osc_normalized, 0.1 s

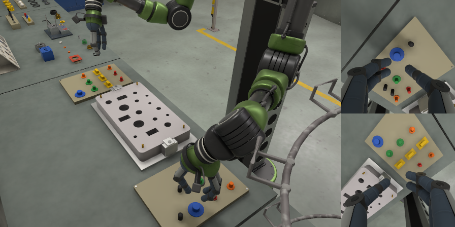R 521 -308 176, 0 0 -100, -61 -79 0, 30, tips 0 -24 145, 12 23 147, -12 23 147. L 564 378 78, 0 0 -100, 65 -76 0, 26, tips 0 22 145, 12 -21 147, -12 -21 147. Base. Camera 849 680 668, -43 -64 -64, -83 56 0

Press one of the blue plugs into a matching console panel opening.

[0.000, 0.000, 0.000, 0.000, 0.000, 0.000, 0.52, 0.000, 0.000, 0.000, 0.000, 0.000, 0.000, 0.000, 0.000, 0.000, 0.004, 0.003, -0.001, 0.000, 0.000, 0.000, 0.57, 0.000, 0.000, 0.000, 0.000, 0.000, 0.000, 0.000, 0.000, 0.000, 0.000, 0.000, 0.000]
